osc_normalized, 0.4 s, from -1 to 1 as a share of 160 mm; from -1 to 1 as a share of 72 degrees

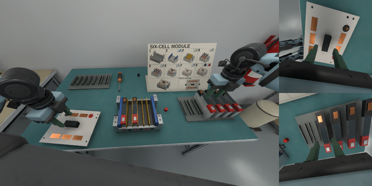R 542 -300 122, -1 0 -100, 21 -98 0, 38. L 323 368 95, -1 -1 -100, 100 8 -1, 46. Base. Head 9 48. Camera 184 12 478, 66 11 -74, 16 -99 0

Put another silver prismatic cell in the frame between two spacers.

[0.006, 0.006, -0.048, 0.000, 0.000, 0.000, 0.31, 0.000, 0.000, 0.000, 0.000, 0.000, 0.000, 0.17, 0.000, 0.000, 0.000, 0.000, 0.000]
